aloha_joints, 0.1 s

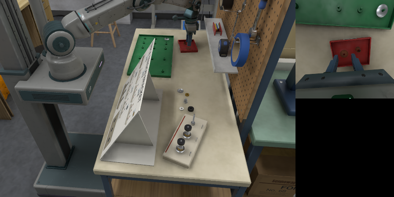R joints -31 69 18 46 -18 66 38, 619 425 865, 0 0 -100, -12 99 0, 39. Torso joints 541. Base. Camera 504 -848 1546, -8 74 -66, 100 9 -1
[-0.537, 1.202, 0.306, 0.811, -0.314, 1.159, 0.661, 0.35, 0.541, 0.000, 0.000, 0.000]

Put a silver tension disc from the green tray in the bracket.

[-0.580, 1.144, 0.292, 0.872, -0.294, 1.155, 0.777, 0.35, 0.541, 0.000, 0.000, 0.000]
